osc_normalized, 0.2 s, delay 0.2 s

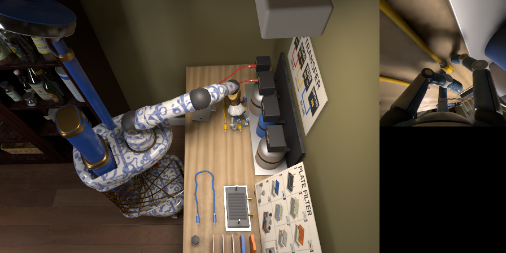R 587 -99 770, -1 -43 -90, -3 -90 43, 39, tips 0 28 102, 24 14 147, -23 14 147. Base. Camera 88 -752 2154, 15 48 -86, 90 -42 -7

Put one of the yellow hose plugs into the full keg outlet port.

[0.000, 0.000, 0.000, 0.000, 0.000, 0.000, 0.88, 0.000, 0.000, 0.000, -0.044, -0.020, -0.016, 0.042, -0.025, -0.015, 0.000, 0.000, 0.000]
